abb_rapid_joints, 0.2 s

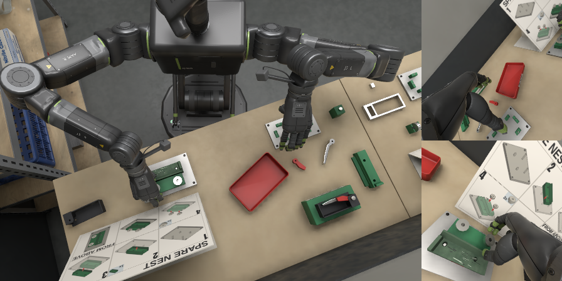R joints 131 45 -118 117 76 -53 59, 510 -137 58, -1 0 -100, 95 33 -1, 41, tips 14 18 124, 24 75 126, 7 75 125, -10 40 66, -21 39 60. L joints 129 72 -69 137 98 -102 66, 340 253 203, 0 0 -100, -100 -2 0, 96, tips 15 12 123, 21 -106 124, 4 -106 125, -13 -107 122, -28 -104 102. Torso joints 179. Base. Camera 574 45 1009, -23 0 -97, -1 100 0
T_ROB_R: MoveAbsJ [131.2,45.2,-118.3,116.8,75.7,-53.1,59.3], vmax, fine, tool0;
T_ROB_R: g_MoveTo 41.3;
T_ROB_R: Set_thumb [14.4,18.4,124.3];
T_ROB_R: Set_index [24.1,74.6,125.5];
T_ROB_R: Set_middle [6.7,74.8,125.3];
T_ROB_R: Set_ring [-9.7,40.1,66.0];
T_ROB_R: Set_little [-20.9,39.3,59.8];
T_ROB_L: MoveAbsJ [129.3,71.7,-69.3,137.0,98.3,-101.6,66.5], vmax, fine, tool0;
T_ROB_L: g_MoveTo 96.0;
T_ROB_L: Set_thumb [15.0,12.0,123.1];
T_ROB_L: Set_index [21.1,-105.7,124.2];
T_ROB_L: Set_middle [4.0,-106.2,125.3];
T_ROB_L: Set_ring [-12.6,-106.9,121.5];
T_ROB_L: Set_little [-28.2,-104.4,102.2];
Set_torso [179.3];
Set_base [0.0,0.0,0.0];

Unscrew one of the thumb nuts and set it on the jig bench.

T_ROB_R: MoveAbsJ [129.7,38.4,-115.4,117.6,70.1,-71.0,90.2], vmax, fine, tool0;
T_ROB_R: Set_thumb [14.5,18.3,124.3];
T_ROB_R: Set_ring [-9.8,40.0,65.8];
T_ROB_R: Set_little [-20.7,39.3,59.9];
T_ROB_L: MoveAbsJ [129.3,71.7,-69.3,137.0,98.3,-101.6,66.4], vmax, fine, tool0;
Set_base [-0.1,0.1,0.0];
